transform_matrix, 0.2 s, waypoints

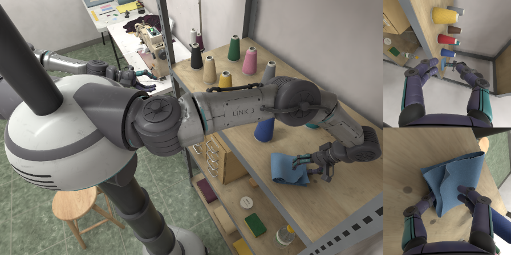R 179 -488 28, 0 49 -87, 0 87 49, 29, tips 0 -21 96, 8 20 97, -8 20 97. L 303 -4 153, 28 -91 -31, 10 -30 95, 25, tips 0 19 96, 8 -18 97, -8 -18 97. Camera -204 -333 613, 59 25 -77, 30 -95 -8
right matrix: -1.000 -0.001 0.003 0.179 0.000 0.874 0.485 -0.488 -0.003 0.485 -0.874 0.028; gripper: 0.029; thumb: 0.000 -0.021 0.096; index: 0.008 0.020 0.097; middle: -0.008 0.020 0.097
left matrix: 0.954 0.099 0.282 0.303 0.298 -0.296 -0.907 -0.004 -0.007 0.950 -0.312 0.153; gripper: 0.025; thumb: 0.000 0.019 0.096; index: 0.008 -0.018 0.097; middle: -0.008 -0.018 0.097

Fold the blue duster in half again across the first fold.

right matrix: -1.000 -0.001 0.003 0.179 0.000 0.874 0.486 -0.488 -0.003 0.486 -0.874 0.028; gripper: 0.034; thumb: 0.000 -0.023 0.096; index: 0.008 0.023 0.097; middle: -0.008 0.022 0.097
left matrix: 0.954 0.099 0.282 0.303 0.298 -0.296 -0.908 -0.004 -0.006 0.950 -0.312 0.153; gripper: 0.026
